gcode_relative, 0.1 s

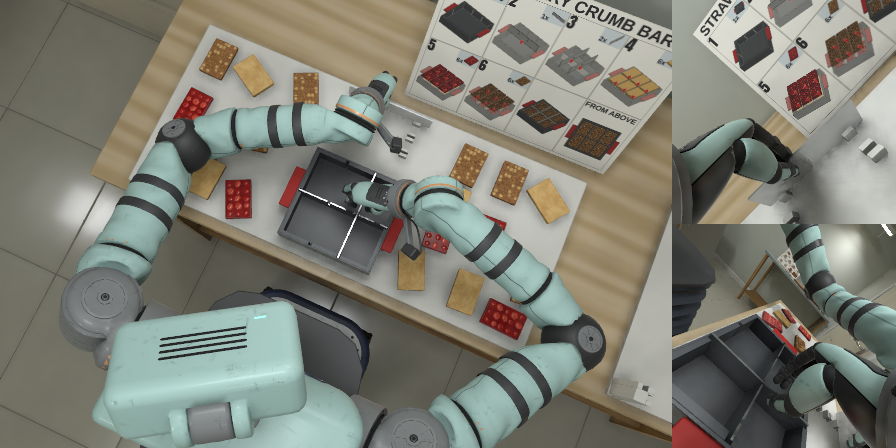R 405 -26 71, -2 12 -99, 1 99 12, 15, tips 13 24 105, 18 50 105, 5 52 105. L 614 20 53, 12 0 -99, -99 0 -12, 0, tips 13 -32 105, 18 -44 106, 3 -44 106. Base. Camera 181 -77 1112, 16 7 -98, 41 -91 0

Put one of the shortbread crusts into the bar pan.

T1 G91 G1 X-2.1 Y-5.3 Z4.6 A-0.4 B-0.2 C-0.1 S45.4
T1 M100 (thumb) 0.0 -4.9 0.3
T1 M100 (index) 0.8 3.8 0.1
T1 M100 (middle) 0.0 5.4 0.2
T2 G91 G1 X-0.9 Y-0.2 Z11.1
T2 M100 (thumb) 2.9 -11.5 -9.0
T2 M100 (index) -1.2 7.6 -5.3
T2 M100 (middle) 1.0 4.4 -2.2
